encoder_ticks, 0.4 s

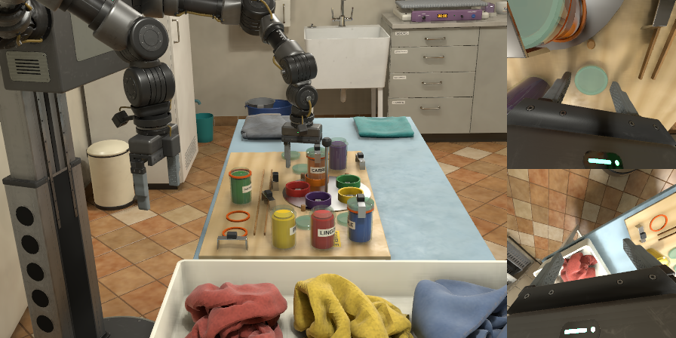R joints -59 139 30 106 -48 13 147, 500 -397 1067, 0 0 -100, 0 100 0, 110. L joints 83 23 -124 68 -53 7 -127, 587 279 883, 0 0 -100, -100 -7 0, 72. Torso joints 880. Base. Camera 1059 -1341 1522, -34 87 -36, 94 35 -4
1380,3630,2389,3250,1504,2195,3722,110,2989,2308,639,2818,1442,2126,606,72,880,0,0,2048

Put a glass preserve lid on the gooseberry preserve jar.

1380,3630,2389,3250,1504,2196,3722,110,2982,2305,637,2810,1446,2126,604,72,880,0,0,2048
